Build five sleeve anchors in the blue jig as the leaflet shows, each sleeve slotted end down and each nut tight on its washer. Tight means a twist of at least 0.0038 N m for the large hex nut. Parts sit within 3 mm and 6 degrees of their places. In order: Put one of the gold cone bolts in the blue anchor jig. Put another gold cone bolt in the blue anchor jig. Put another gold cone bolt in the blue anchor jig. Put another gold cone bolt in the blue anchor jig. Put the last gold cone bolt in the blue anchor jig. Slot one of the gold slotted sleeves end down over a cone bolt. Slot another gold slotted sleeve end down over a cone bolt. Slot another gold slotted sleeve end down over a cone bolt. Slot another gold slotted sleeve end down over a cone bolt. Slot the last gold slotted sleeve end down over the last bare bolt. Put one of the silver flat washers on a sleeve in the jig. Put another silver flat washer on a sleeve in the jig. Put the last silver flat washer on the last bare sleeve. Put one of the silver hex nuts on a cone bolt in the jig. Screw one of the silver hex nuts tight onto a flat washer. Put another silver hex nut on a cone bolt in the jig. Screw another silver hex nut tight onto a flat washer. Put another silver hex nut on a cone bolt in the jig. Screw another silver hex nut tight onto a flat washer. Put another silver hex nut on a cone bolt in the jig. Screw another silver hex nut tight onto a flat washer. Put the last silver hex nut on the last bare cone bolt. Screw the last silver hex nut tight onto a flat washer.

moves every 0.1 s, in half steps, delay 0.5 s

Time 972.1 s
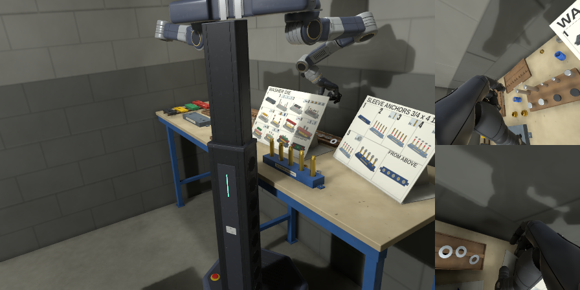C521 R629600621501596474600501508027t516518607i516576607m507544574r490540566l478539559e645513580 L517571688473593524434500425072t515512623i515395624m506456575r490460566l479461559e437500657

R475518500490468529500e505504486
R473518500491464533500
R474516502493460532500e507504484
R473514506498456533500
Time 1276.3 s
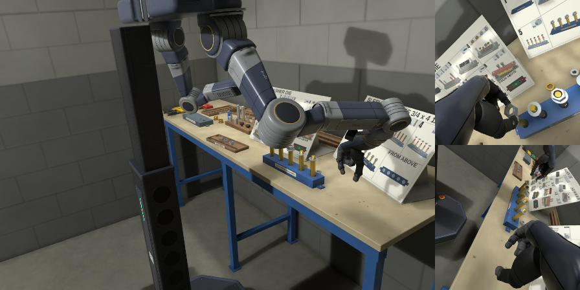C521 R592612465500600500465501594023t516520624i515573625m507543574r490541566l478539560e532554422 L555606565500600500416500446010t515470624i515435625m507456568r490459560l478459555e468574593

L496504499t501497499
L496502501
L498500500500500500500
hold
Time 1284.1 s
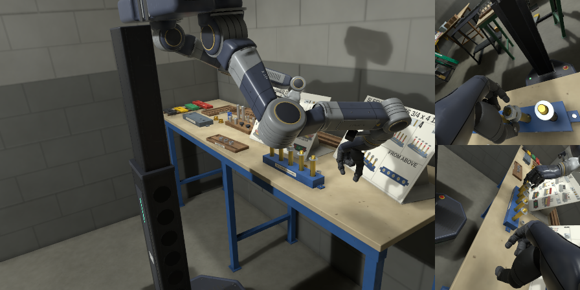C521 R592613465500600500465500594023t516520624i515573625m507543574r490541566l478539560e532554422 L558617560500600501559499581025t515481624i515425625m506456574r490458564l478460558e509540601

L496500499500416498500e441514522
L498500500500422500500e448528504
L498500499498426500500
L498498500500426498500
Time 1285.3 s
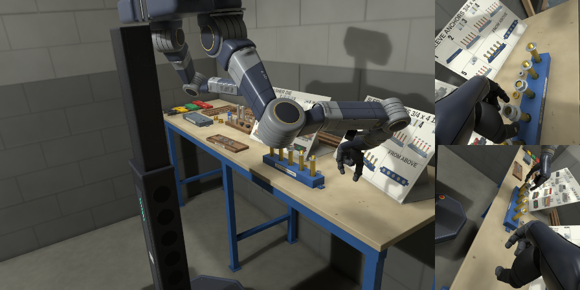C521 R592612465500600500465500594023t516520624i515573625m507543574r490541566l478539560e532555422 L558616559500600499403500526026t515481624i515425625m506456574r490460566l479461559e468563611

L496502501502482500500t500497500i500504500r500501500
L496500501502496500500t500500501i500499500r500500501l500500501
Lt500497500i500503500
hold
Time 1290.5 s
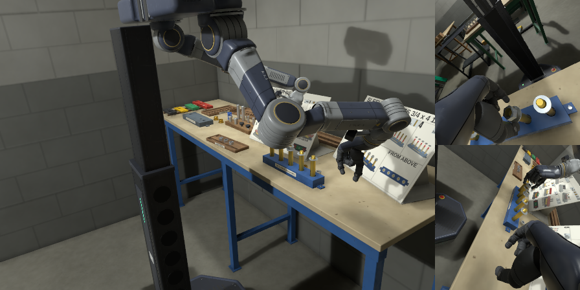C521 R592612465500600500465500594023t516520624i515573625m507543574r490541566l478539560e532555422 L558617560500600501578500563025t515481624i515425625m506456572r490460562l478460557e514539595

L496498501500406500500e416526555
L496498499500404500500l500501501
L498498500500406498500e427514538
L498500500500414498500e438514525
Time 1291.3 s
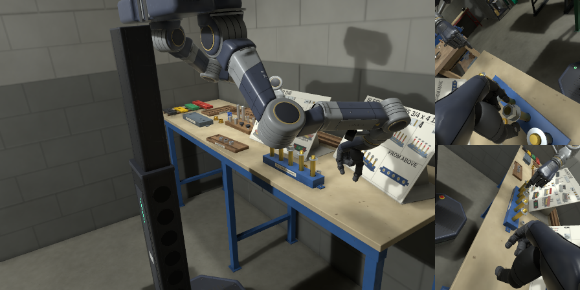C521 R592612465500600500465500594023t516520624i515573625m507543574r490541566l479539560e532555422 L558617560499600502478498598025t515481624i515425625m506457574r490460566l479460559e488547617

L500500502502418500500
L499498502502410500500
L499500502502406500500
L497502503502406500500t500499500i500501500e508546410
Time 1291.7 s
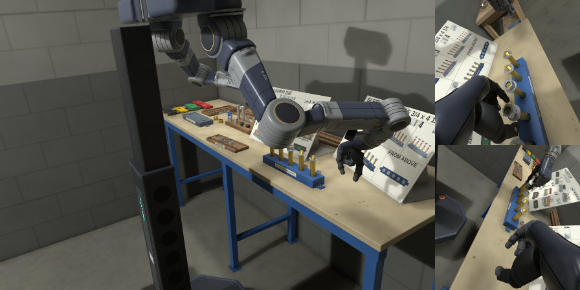C521 R592612465500600500465500594023t516520624i515573625m507543574r490541566l478539560e532555422 L557617559499600500425499566025t515481624i515425625m506457574r490460566l479461560e475553619

L495504503502412501500t500498500i500502500
L497504503502420501500t500494499i500506499m500500498r500500499l500500498
L496502501502446501500t500497500i500503500m500499500r501500500l501500500
Lt500497500i500503500m500499500
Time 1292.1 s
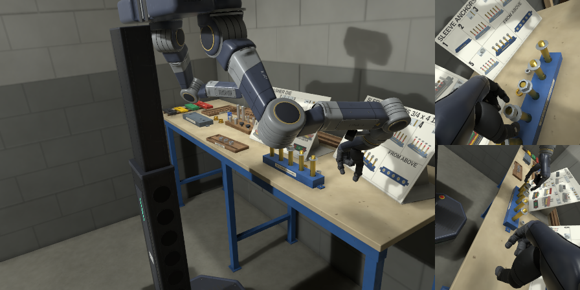C521 R592612465500600500465500594023t516520624i515573625m507543574r490541566l478539560e532555422 L558616559500600499400500500025t515481624i515425625m506457574r490460566l479461560e465571599

L495500503502496500500t500502501i500499501m500500501r500500501l500500501
Lt500499500i500502500
Lt500500501i499500500
Lt500499500
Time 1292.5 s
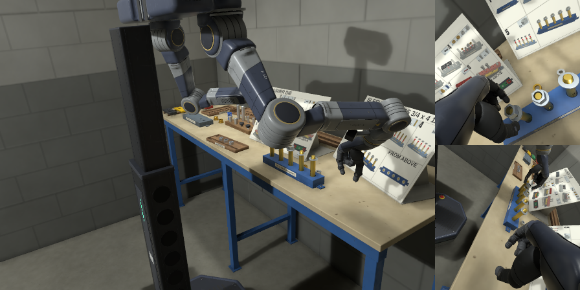C521 R592612465500600500465500594023t516520624i515573625m507543574r490541566l478539560e532554422 L558616559500600499416500445022t515479624i515427625m506457574r490460566l479461559e470575589

hold
L498500500
L498502500
Li501500500
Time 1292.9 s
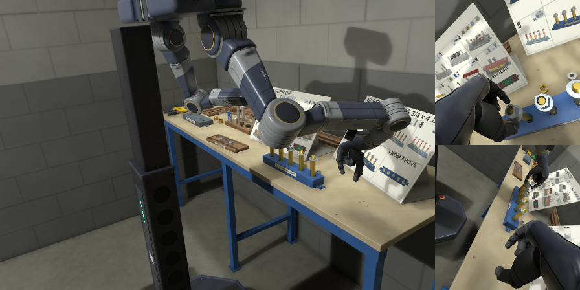C521 R592612465500600500465501594023t516520624i515573625m507543574r490541566l478539560e532554422 L558616560500600500422501438020t515478624i515429626m506456574r490460566l479461560e472575588

hold
hold
Lt500495500i500505500
hold
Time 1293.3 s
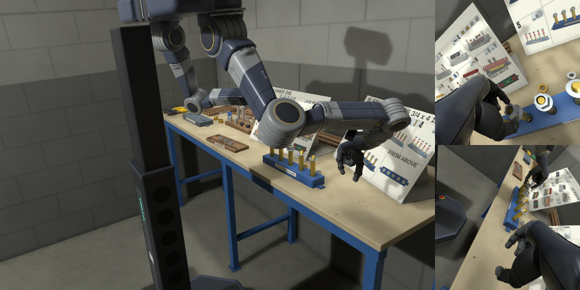C521 R592613465500600500465500594023t516520624i515573625m507543574r490541566l478539560e532554422 L558616559500600501422501438019t515477624i515429625m506456574r490460566l479461560e472575588

Lt500495500i500505500
Lt500496500i500505500
Lt500496500i500505500
Lt500499500i499500500
Lt500496499i500504499r500500499l500500499
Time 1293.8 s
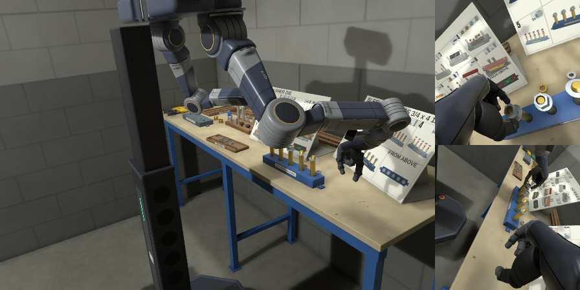C521 R592612465500600500465500594023t516520624i515573625m507543574r490541566l478539560e532554422 L558617559500600501422501438018t515476624i516430625m506456574r490460566l479461560e472575588

Lt500492497i501509497m500500497r500500497l501500498
Lt501489497i502513496l501500497
Lm500500497r500500497
L498498500500506500500t501489497m500500497r500500497l501500497
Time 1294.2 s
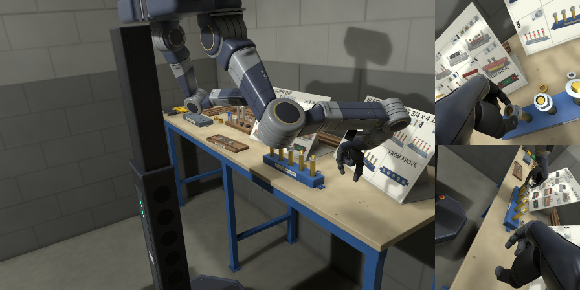C521 R592612465500600500465500594023t516520624i515573625m507543574r490541566l478539560e532554422 L558617559500600501422501438010t515471625i515435626m506456574r490460566l479461560e472575588

L498500500500524500500m500500497r500500497e489498515
L496500501500542500500m500500497r500500497l500500498
L496500501498558500500m500500497r500500497l500500498
L496500501498570500500e469488542
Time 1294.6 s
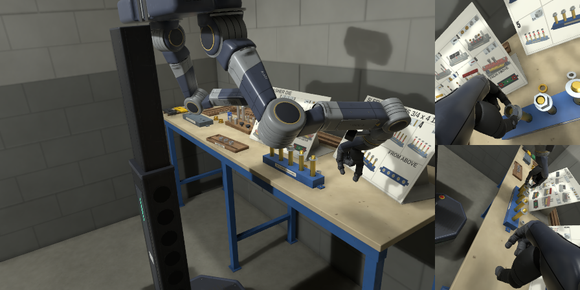C521 R592612465500600500465500594023t516520624i515573625m507543574r490541566l478539560e532554422 L558617559500600501422500438009t515470624i515436625m506456571r490460564l479461557e472575588

L496500501500578500500m500500497r500499497l500499498
L496500501500584500500e503454583
L496500501500586500500m500500497
L496500501498586500500t500489497m500499498r500499499l500499499
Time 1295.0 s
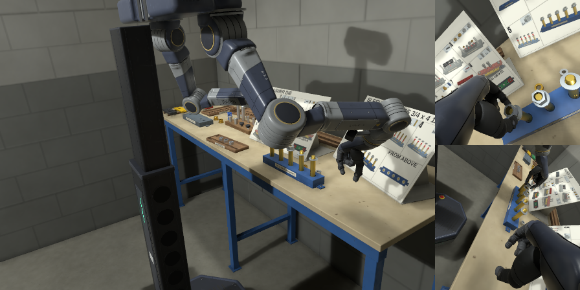C521 R592612465500600500465500594023t516520624i515573625m507543574r490541566l478539560e532554422 L558617559500600501409500458009t515470624i515436625m507456568r490460560l479461555e467575592

L496502501499582502500
L499502502499578502500
L499500502498576500500t501489497r499499499l500499499
L498500500500576500500
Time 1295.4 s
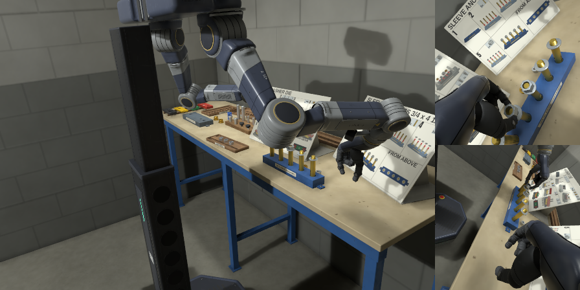C521 R592612465500600500465500594023t516520624i515573625m507543574r490541566l478539560e532555422 L558617559500600501400500509009t515470624i515436625m507456565r490459557l479460552e465569604

L498500499500580500500
L496500499499584502500
L496500499499588502500
L497500497498588500500
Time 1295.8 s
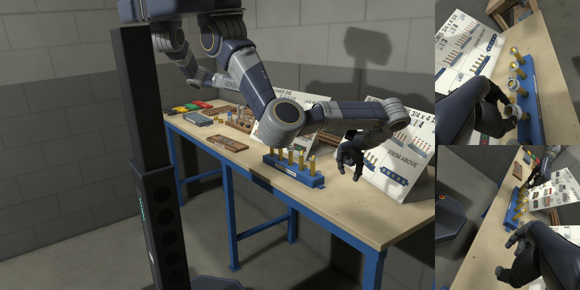C521 R592612465500600500465501594023t516520624i515573625m507543574r490541566l478539560e532554422 L558617559499600501425499566009t515470624i515436625m507455563r490458557l478459552e476552619

L498500499500586500500e582472448
L496500499500584502500
L496500499500576502500
L496500499500566500500
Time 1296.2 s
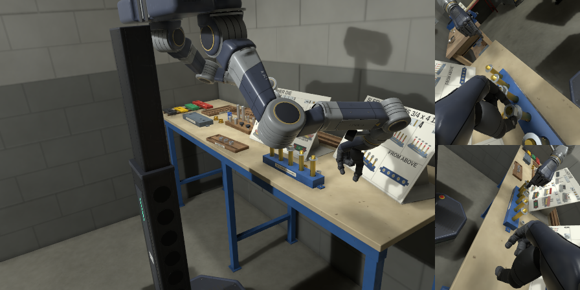C521 R592612465500600500465500594023t516520624i515573625m507543574r490541566l478539560e532555422 L558617560500600501476499597009t515470624i515436625m507455563r490458556l478458551e487548617

L496500501500554500500
L496500501500546500500t501490498i501510498r500499500
L496500501500530500500t501496499i501504499
Lt500501500i500499500r500501500
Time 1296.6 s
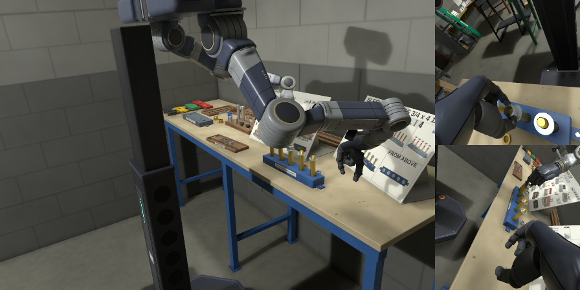C521 R592612465500600500465501594023t516520624i515573625m507543574r490541566l478539560e532554422 L558617560500600500540500592009t515470624i515436625m507455563r490458556l478458551e504543606

L496500501502502500500t500502500i500498500r500501500
Lt500503500i500497500
Lt500504500i500497500
Lt500509500i500492500m500501504r500501502l500501501
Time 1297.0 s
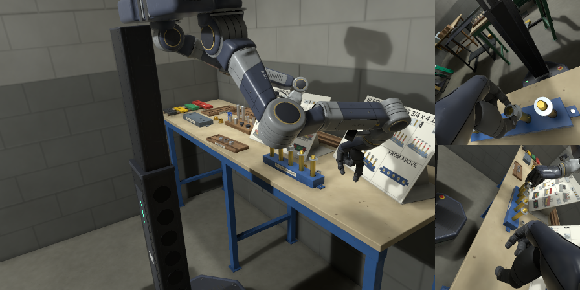C521 R592612465500600500465500594023t516520624i515573625m507543574r490541566l478539560e532554422 L558617559500600500575500566009t515470624i515436625m507455563r490458556l478458551e513539595

Lm500501506r500501506l501502505
Lm500500506r500501505l500501504
Li500498500m500500506l501502504
Li500499500m500500505r500500502l500501504
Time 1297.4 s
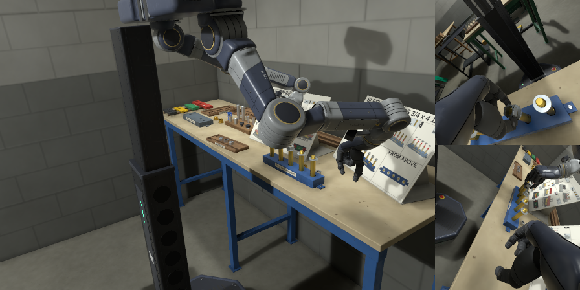C521 R592612465500600500465500594023t516520624i515573625m507543574r490541566l478539560e532554422 L558617560500600500578500562013t514472624i515434625m507455563r490458556l478458551e514539593

Lt501501500r500500502l501501504
L496498501500498500500m500500502r500500502l500499503
L496498501500480500500r500500502l500500501e493498516
L496498501500454500500r500500502l500500501
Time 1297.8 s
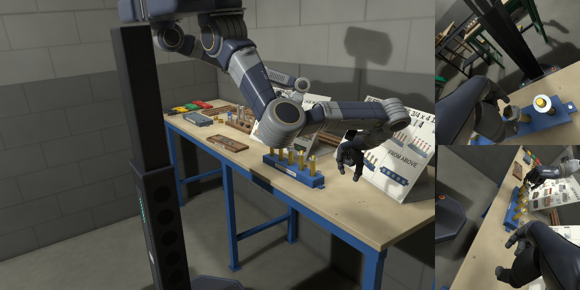C521 R592612465500600500465500594023t516520624i515573625m507543574r490541566l478539560e532554422 L558617559500600500578500562024t514480624i515426625m507456568r490459561l478460555e514539593

L496496501500432500500r500500502
L496496501500418498500e436524568
L496498501500410498500
L496500501500406500500e417528558
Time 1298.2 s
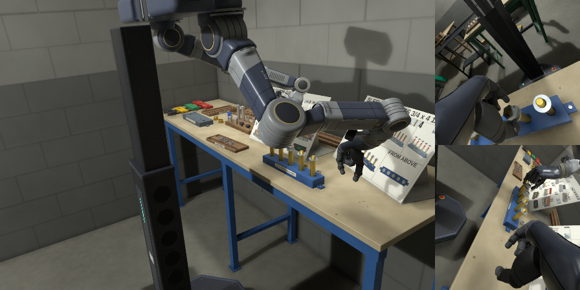C521 R592612465500600500465500594023t516520624i515573625m507543574r490541566l478539560e532554422 L558617560500600500578500563026t515481624i515425625m507456573r490460563l479461559e514539594

L498498500500404500500
L498498499500406498500e421520541
L496500499500410498500
L496500499498418500500e439526512
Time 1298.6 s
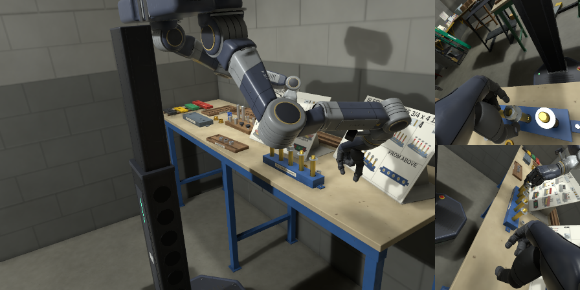C521 R592613465500600500465500594023t516520624i515573625m507543574r490541566l478539560e532554422 L558617560500600501540499591026t515482624i515425625m507456574r490460565l478461560e504542606

L498498499498422499500e445536494
L498498499500422498500
L498498499500424500500
L498500500500422500500
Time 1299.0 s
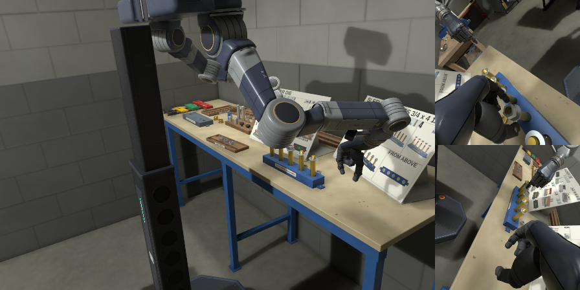C521 R592612465500600500465500594023t516520624i515573625m507543574r490541566l478539560e532555422 L558617560500600501469499595026t515482624i515425625m507456574r490460566l478461560e486548618

L499500502502414500500
L499500502502408501500
L497502503502406501500
L497504503502406501500t500496500i500504500e521534423
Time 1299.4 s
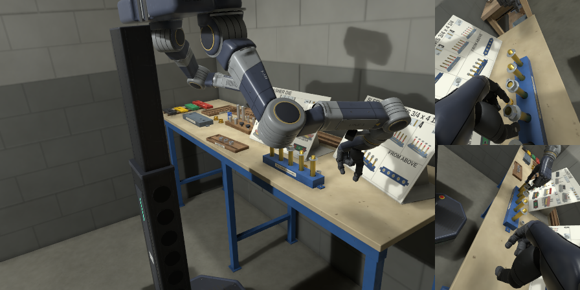C521 R592612465500600500465500594023t516520624i515573625m507543574r490541566l479539560e532554422 L558617559500600500420500560026t515482624i515425625m507456574r490460566l478461560e473555618

L495504503502414501500l500500499
L495502503502432501500t499500500i500501500l501500500
L495502503502464501500t500499500i500502500
Lt500494499i500507499m500500499r500500499l500500499
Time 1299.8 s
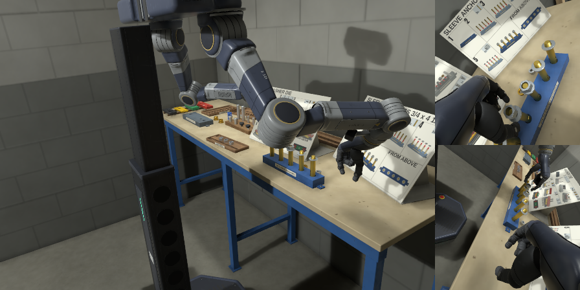C521 R592612465500600500465500594023t516520624i515573625m507543574r490541566l478539560e532554422 L558616559500600499400500500026t515482624i515425625m507456574r490460566l478461560e465570601

Lt500501500i500501500m499500500r500500501l500499500
Lt500500501
Lt500501501m500500501r500500501l500500501
Lt500499500i500501500
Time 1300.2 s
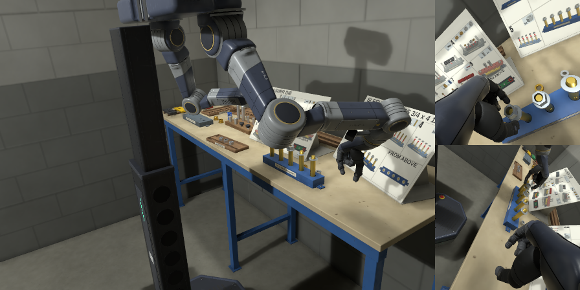C521 R592613465500600500465500594023t516520624i515573625m507543574r490541566l479539560e532554422 L558616559500600499419500441021t515479624i515428625m507456574r490460566l479461559e471575588

Lt500494500i500505500
L498498500t500494500
Lt500495500i500505500
Lt500495500i500505500
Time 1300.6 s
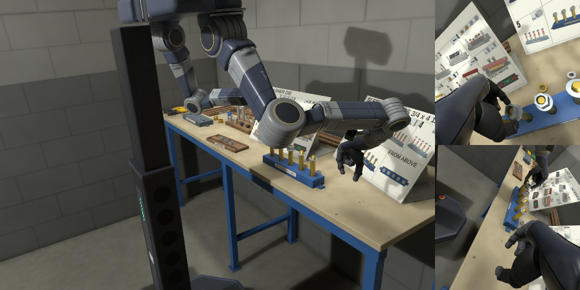C521 R592612465500600500465501594023t516520624i515573625m507543574r490541566l478539560e532554422 L558617560500600500422500438020t515478624i515430625m506456574r490460566l479461559e472575588

Lt500495500i500505500
Lt500498499i500502499
Lt501495498i501506498m500500499r500500498l500500499
Lt501490497i502511497m500500497r500500497l501500497
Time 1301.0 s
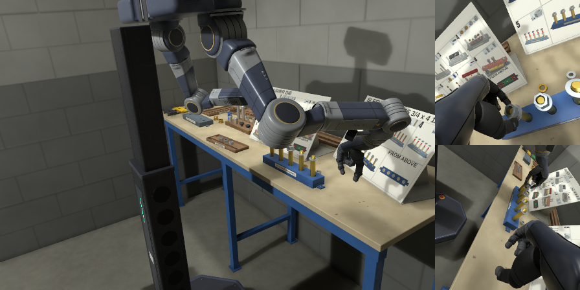C521 R592613465500600500465500594023t516520624i515573625m507543574r490541566l478539560e532554422 L558617559499600500422500438013t515473625i515434626m507456574r490460566l479461560e472575588

Lt501488497i502512497r500500497
Lm500500497r500500497l501499497
L496500501500514500500m500500497r500500497l501500497
L496502501500532500500m500500497r500500497e477500516
L496502501500550500500m500500497r500500497l500500498
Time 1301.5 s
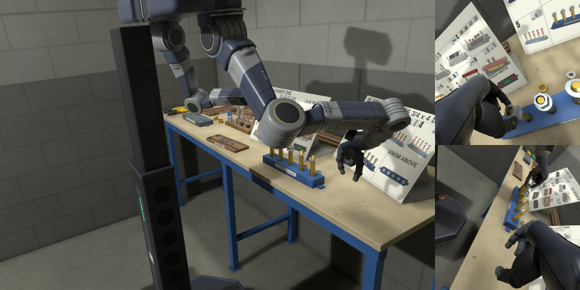C521 R592612465500600500465500594023t516520624i515573625m507543574r490541566l478539560e532554422 L558617559499600500422500438010t515471624i515436625m507456574r490460565l479461559e472575588

L496502501500564500500e465496533
L496500501498576500500m500500497r500499497l500500498
L498500500498582500500e490466572
L498502500498586500500m500500497r500499498l500499498
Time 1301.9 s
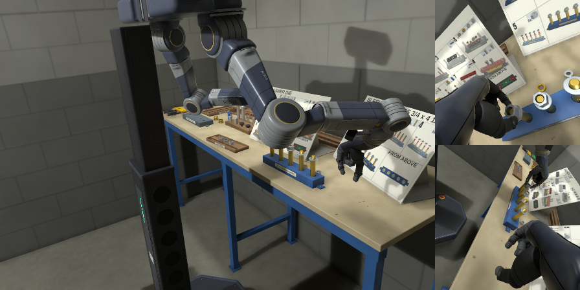C521 R592612465500600500465500594023t516520624i515573625m507543574r490541566l478539560e532554422 L558617559499600501417500444009t515470624i516437625m507456570r490460561l479461555e471575588

L496502501500588500500
L494502501498584500500
L496502501499580502500m500499498r500499499l500499499
L497502503499578502500
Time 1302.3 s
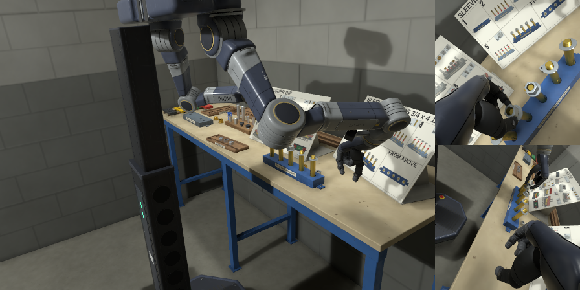C521 R592612465500600500465500594023t516520624i515573625m507543574r490541566l478539560e532555422 L558617559499600501400500493009t515471624i516437625m507456566r490459558l479460553e465574596

L499502502498578500500
L498502500498580500500
L496502499500584500500
L496502499498586500500
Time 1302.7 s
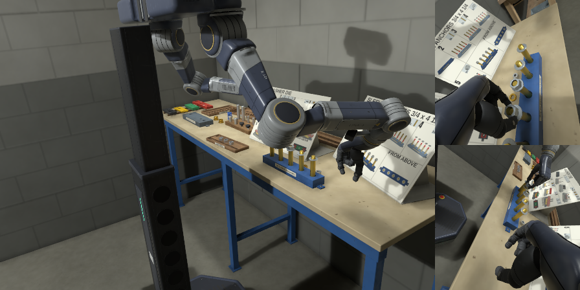C521 R592612465500600500465500594023t516520624i515573625m507543574r490541566l478539560e532554422 L558617559500600501416499555009t515470624i516437625m507456564r490459557l479459552e470560614

L496502499499588502500e581476460
L498502499500588502500
L498502499500584502500
L496502499500578502500
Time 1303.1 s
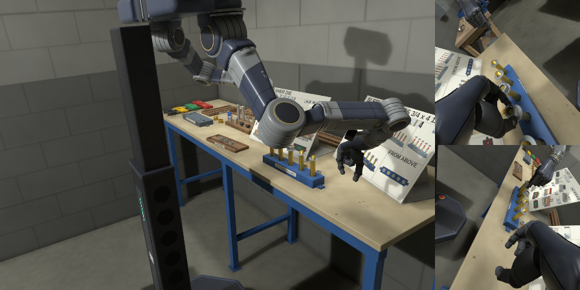C521 R592612465500600500465500594023t516520624i515573625m507543574r490541566l478539560e532555422 L558617560500600501462499593009t515470624i516437625m507455562r490458556l478459551e482549619

L496500499500570502500
L496500499500560500500e552476443
L496502499500550500500
L496500499500538502500t501493498i500507498
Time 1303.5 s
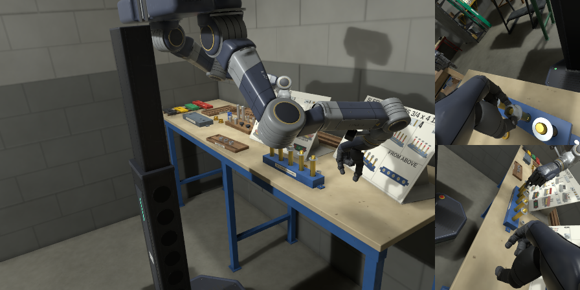C521 R592612465500600500465501594023t516520624i515573625m507543574r490541566l478539560e532554422 L558617560500600500527499596009t515470624i516437625m507455562r490458556l478459551e498545611

L494500499500520502500t500499500i500501500
Lt500501500i500499500
Lt500502500i501497500
Lt500503500i500497500
